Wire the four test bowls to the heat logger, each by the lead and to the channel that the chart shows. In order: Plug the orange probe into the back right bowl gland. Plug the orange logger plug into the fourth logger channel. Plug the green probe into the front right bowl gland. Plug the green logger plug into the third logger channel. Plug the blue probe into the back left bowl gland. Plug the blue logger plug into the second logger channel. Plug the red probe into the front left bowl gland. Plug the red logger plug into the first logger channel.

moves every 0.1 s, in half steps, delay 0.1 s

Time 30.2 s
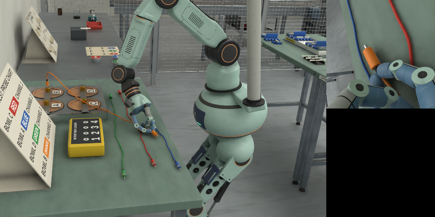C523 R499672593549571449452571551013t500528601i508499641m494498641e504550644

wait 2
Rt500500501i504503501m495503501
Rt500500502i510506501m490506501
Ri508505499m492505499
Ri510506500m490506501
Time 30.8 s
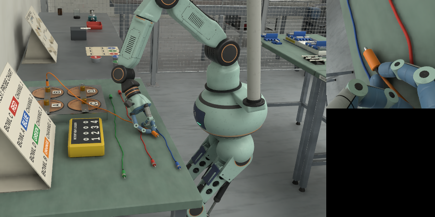C523 R499673593549571449452571551017t500528601i511501642m490500641e504550644

Ri504505503m495506503
Rt500500499i500503504m499504505
Rt500500498i496502503m503502503
Ri497502503m505502503
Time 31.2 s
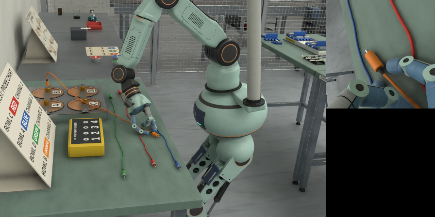C523 R499672593549571449452571551029t500528602i519506644m482506644e504550644

Ri495503503m507504502
Ri494505502m508506502
Rt500500501i494507502m505508502
Rt500500502i496509502m500510502
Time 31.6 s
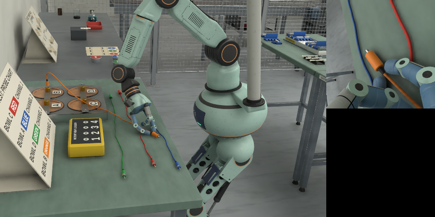C523 R499672593549571448452571551022t500528600i514506646m489506646e504550644

R500500500i501511502m494511502
R494480505i505512501m491510501
R489460512
R484452519t500500499i504495499m497495499
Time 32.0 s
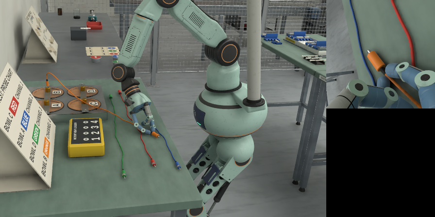C523 R499670593549570449452571551027t500528602i511513648m487513647e505549645

R483458520t500500498m501493499
R488476513i500492499
R495492504500500500500
Rt500500501
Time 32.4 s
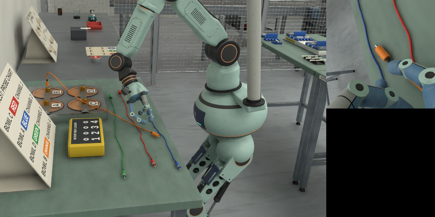C523 R495662597548571448452571551027t500528601i516509647m484509646e508544649

hold
R508504493500504500500t500500502
R518512482500508500500
R522524476500510500500
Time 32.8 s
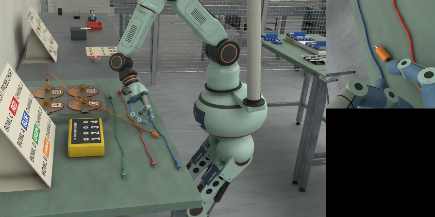C523 R496662595547571447453571552026t500528602i515509647m485509646e509544649

R516532481500510500500
R511534488500508500500
R505528493
R502520499
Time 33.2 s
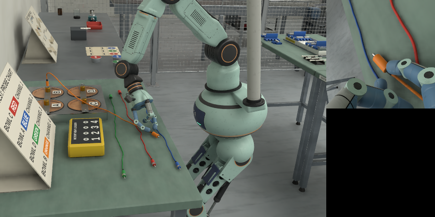C523 R500669592544571445456571555026t500528602i515509647m485509646e507546646

R500514500
R500510500
R500510500
hold
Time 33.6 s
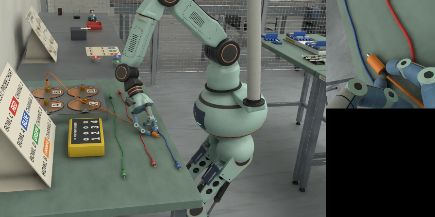C523 R500672592544571445456571555025t500528603i515508646m485508646e506548645

R500506500i500503501m499503502
Ri499505502m499505503
Ri499508502m498508503
Ri495506502m503506503
Ri480494489m519493489
Ri481494489
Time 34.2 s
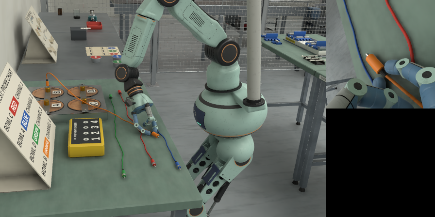C523 R500672592544571445456571555024t500528603i514506647m486506647e505549645

Ri488495492m514495491
Ri489499495m513499493
Ri489501496m513501494
Rt500500499
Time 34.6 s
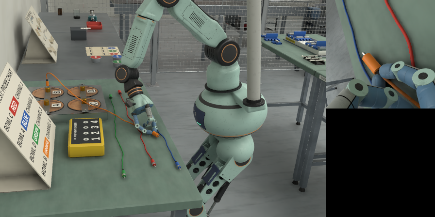C523 R500673592544571445456571555014t500528603i508503643m491502643e505549644

hold
hold
hold
Ri487493491m513494491
Ri483491488m517492488
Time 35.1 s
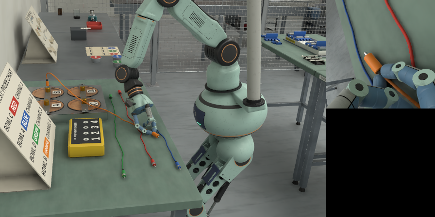C523 R500673592544571445456571555015t500528602i508504644m492503644e505549644

Rt500500501
Ri484496490m517497490
Ri484498491
Rm517500491
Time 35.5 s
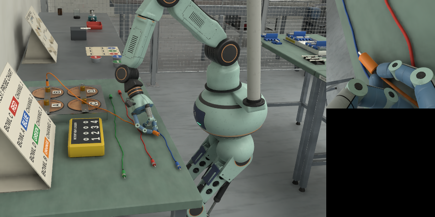C523 R500673592544571445456571555014t500528602i508499642m492498642e505549644

Rt500500498
hold
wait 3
R495490504
R492478509501500502500
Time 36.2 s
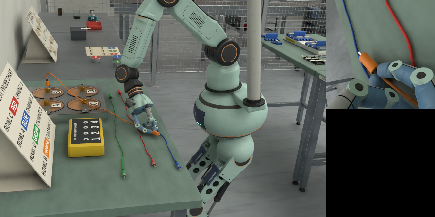C523 R500673592544571445456571555014t500528601i508499642m492498642e505549644

R488468513505500506500
R483458514512498511500
R477448517521498516500
R470440518527498519500
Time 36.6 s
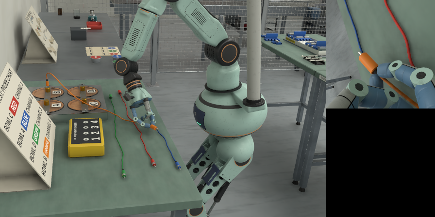C523 R497666594541575448453566558014t500528601i508499642m492498642e510543647

R463436518528498523500
R462438517528498523500
R458440515528498523500
R456440514530498522500
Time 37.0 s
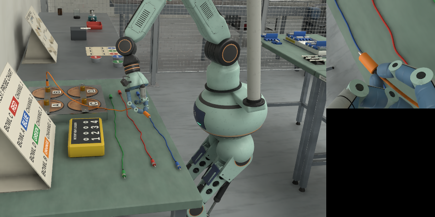C523 R489653599528589465443545569014t500528601i508499642m492498642e522533651

R455442512530498522500
R452442512529498525500
R452444512529498525500
R451446510531498524500
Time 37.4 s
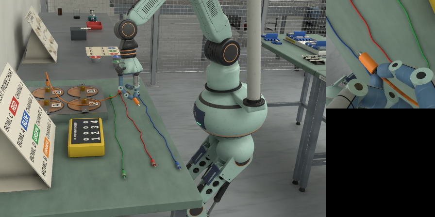C523 R478641602512598485436519574014t500528601i508499642m492498642e530528652

R450448506530498522500
R447448503528498523500
R445452497529498525500
R444456490529498525500
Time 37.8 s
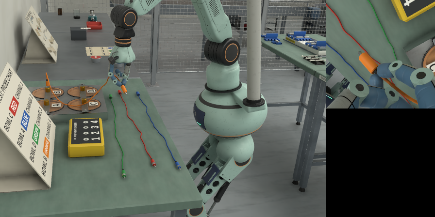C523 R466629604494600505434492575014t500528601i508499642m492498642e532528650

R445470473528500523500
R446486459528498523500
R449506449531498524500
R450522448529498525500
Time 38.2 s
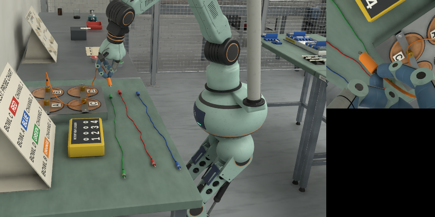C523 R454621599477594525437466570014t500528601i507499642m492498642e528533641

R453536451529498525500
R455546457529498525500
R462558464528498523500
R470566471528498523500
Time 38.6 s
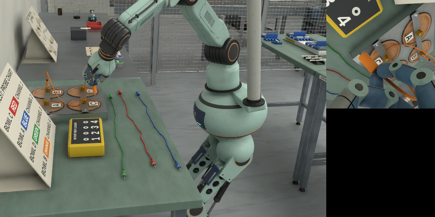C523 R443627590461581544445441559014t500528601i508499642m492498642e520547625

R479566481523498520500
R488558489516496515500
R493546495509498508500
R497536497
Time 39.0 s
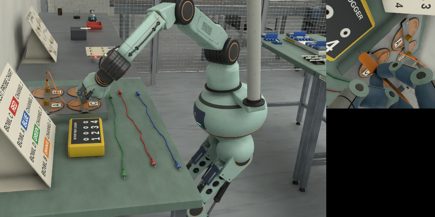C523 R437640585450566556454425547014t500528601i508499642m492498642e516561614

R499520498
hold
R501500502
hold
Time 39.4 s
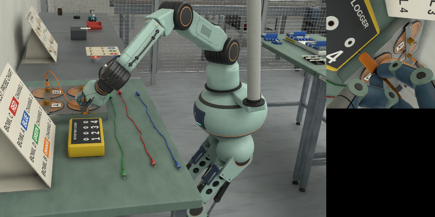C523 R437645585449564557454424546014t500528601i508499642m492498642e515565612

hold
R500502500
R500506500
R502510499501500502500
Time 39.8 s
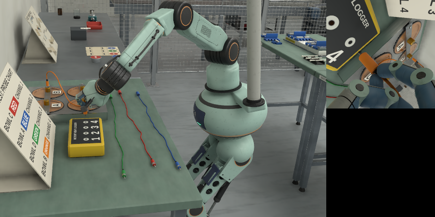C523 R437645585449565557454424546014t500528601i508499642m492498642e515564612

R502510499
R502510499
R500512500
R500512500501500502500
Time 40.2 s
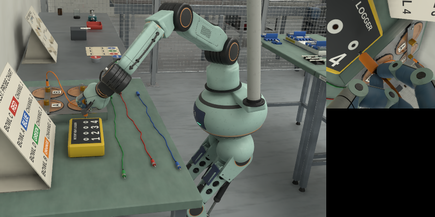C523 R437647585448564557455423545014t500528601i508499642m492498642e515566611

R500512500
R500510500
R500510500
R500508500
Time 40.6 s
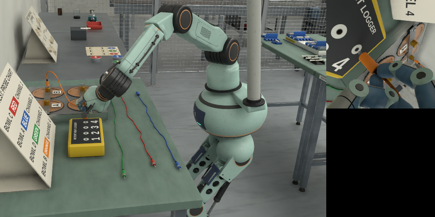C523 R437650585448563557455423545014t500528601i508499642m492498642e515567611

R499508498
R500508500
R500510500
R500508500t500500501i485497491
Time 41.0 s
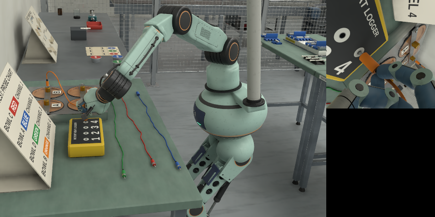C523 R437652585448563557455423545012t500528601i506500642m493499642e514568610

R500500500
Rt500500502m515498491
hold
hold
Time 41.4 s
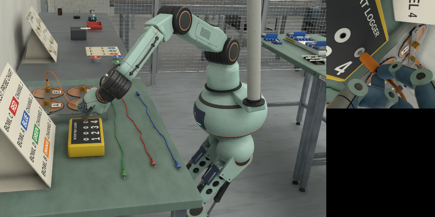C523 R437652585448563557455423545012t500528602i506500642m493500642e514568610

hold
hold
hold
R502504499503500503500
R505508496504500507500
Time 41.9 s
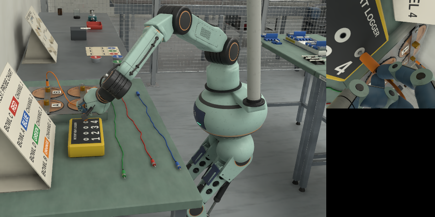C523 R437652585448563557455423545012t500528603i506500642m493500642e514568610

R505512496504500507500
R503514497
R502516499
R499518498
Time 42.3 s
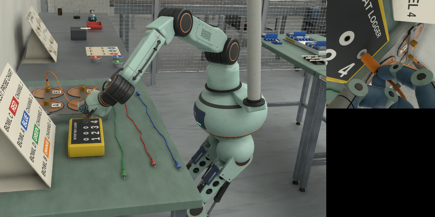C523 R438653584445559559459420543012t500528603i506502642m493502642e515570609

R499520498
R500522500i486493490m515494490
R498522501t500500498i486492490
R498522501
